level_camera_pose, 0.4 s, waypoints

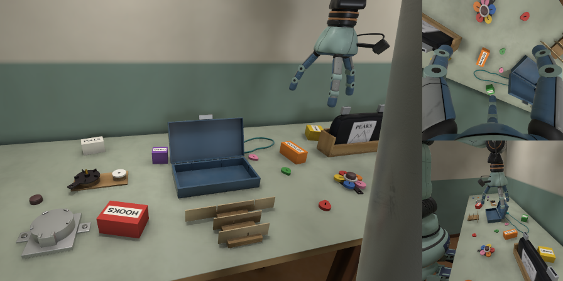R 289 152 610, 0 100 0, -95 0 -33, 142, tips 0 -82 147, 71 41 147, -71 41 147. Base. Camera 386, 2 44 90, 100 -4 0
R572538402500600500405500467142t500500500i500500500m500500500 B500500500

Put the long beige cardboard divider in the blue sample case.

R571539401500600500407500464130t500511500i491495500m509494500
